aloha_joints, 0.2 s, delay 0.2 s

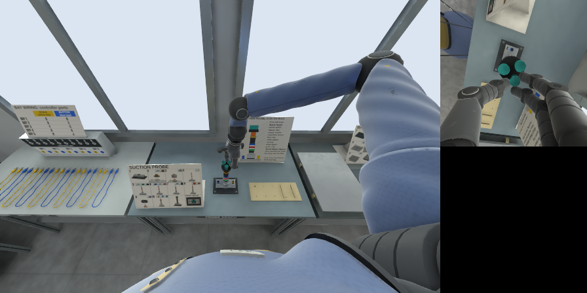R joints 94 40 -111 126 -71 -13 169, 604 -152 275, 10 4 -99, 99 9 10, 7, tips 0 -18 177, 15 20 180, -15 5 176. Torso joints 936. Base. Head -9 48. Camera 135 -19 949, 66 -10 -75, -16 -99 0
[1.643, 0.690, -1.935, 2.194, -1.235, -0.235, 2.949, 0.05, 0.000, -0.018, 0.177, 0.015, 0.020, 0.180, -0.015, 0.005, 0.176, 0.936, 0.000, 0.000, 0.000, -0.156, 0.839]

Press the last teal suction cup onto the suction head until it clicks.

[1.657, 0.693, -1.925, 2.205, -1.246, -0.220, 2.960, 0.18, 0.000, -0.028, 0.177, 0.015, 0.024, 0.179, -0.015, 0.022, 0.178, 0.936, 0.000, 0.000, 0.000, -0.156, 0.839]
